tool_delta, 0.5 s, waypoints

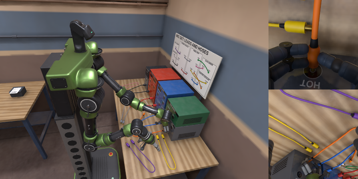R 140 879 607, 15 95 27, -88 0 48, 126, tips 0 -75 146, 12 74 146, -12 74 147. L 323 1018 852, 19 98 -11, -13 13 98, 11, tips 0 15 129, 12 -15 130, -12 -13 130. Base. Camera 1061, 2 56 83, 100 -4 0

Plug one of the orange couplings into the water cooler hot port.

R500500500500500500499t500500500i500500500m500500500 L495501501500498500489t500495497i500505497m500506497 B500500500
